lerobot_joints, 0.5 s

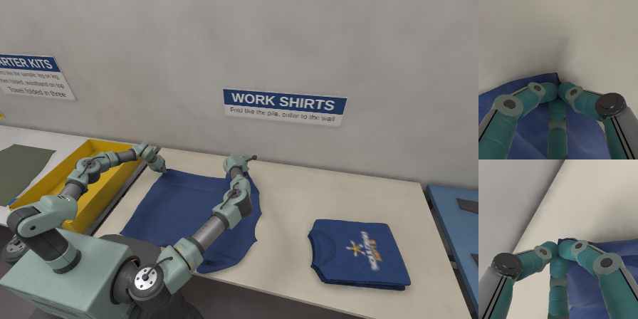R joints 91 30 -107 57 -124 42 32, 809 -277 127, 74 1 -68, -67 -4 -74, 1, tips 0 -8 149, 8 4 149, -7 4 149. L joints 92 16 -118 47 -98 61 16, 746 200 51, 38 0 -93, 93 0 38, 2, tips 0 9 148, 7 -6 149, -8 -6 148. Torso joints 328. Base. Camera -148 -550 1045, 72 22 -66, 25 -97 -4
{"right_j1.pos": 91.0, "right_j2.pos": 29.7, "right_j3.pos": -106.9, "right_j4.pos": 57.3, "right_j5.pos": -124.0, "right_j6.pos": 42.4, "right_j7.pos": 32.4, "right_grip.pos": 1, "right_thumb_x.pos": 0.0, "right_thumb_y.pos": -8.2, "right_thumb_z.pos": 148.6, "right_index_x.pos": 8.1, "right_index_y.pos": 4.0, "right_index_z.pos": 148.6, "right_middle_x.pos": -6.9, "right_middle_y.pos": 4.4, "right_middle_z.pos": 148.9, "left_j1.pos": 92.1, "left_j2.pos": 16.4, "left_j3.pos": -118.2, "left_j4.pos": 46.8, "left_j5.pos": -97.7, "left_j6.pos": 60.6, "left_j7.pos": 16.2, "left_grip.pos": 2, "left_thumb_x.pos": 0.0, "left_thumb_y.pos": 8.5, "left_thumb_z.pos": 148.3, "left_index_x.pos": 6.8, "left_index_y.pos": -5.5, "left_index_z.pos": 148.6, "left_middle_x.pos": -8.0, "left_middle_y.pos": -5.8, "left_middle_z.pos": 148.5, "t1.pos": 328.0, "forward.pos": 0.0, "left.pos": 0.0, "turn_left.pos": 0.0}

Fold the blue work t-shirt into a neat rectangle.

{"right_j1.pos": 86.5, "right_j2.pos": 28.2, "right_j3.pos": -104.9, "right_j4.pos": 53.5, "right_j5.pos": -130.7, "right_j6.pos": 36.1, "right_j7.pos": 40.9, "right_grip.pos": 14, "right_thumb_x.pos": 0.0, "right_thumb_y.pos": 13.2, "right_thumb_z.pos": 136.0, "right_index_x.pos": -17.8, "right_index_y.pos": -10.1, "right_index_z.pos": 129.9, "right_middle_x.pos": 18.4, "right_middle_y.pos": -10.4, "right_middle_z.pos": 129.4, "left_j1.pos": 90.4, "left_j2.pos": 16.1, "left_j3.pos": -117.9, "left_j4.pos": 45.8, "left_j5.pos": -99.0, "left_j6.pos": 56.8, "left_j7.pos": 18.4, "left_grip.pos": 13, "left_thumb_x.pos": 0.0, "left_thumb_y.pos": -12.9, "left_thumb_z.pos": 135.6, "left_index_x.pos": -16.5, "left_index_y.pos": 9.6, "left_index_z.pos": 130.2, "left_middle_x.pos": 16.6, "left_middle_y.pos": 9.1, "left_middle_z.pos": 130.8, "t1.pos": 328.0, "forward.pos": -0.1, "left.pos": 0.0, "turn_left.pos": 0.0}
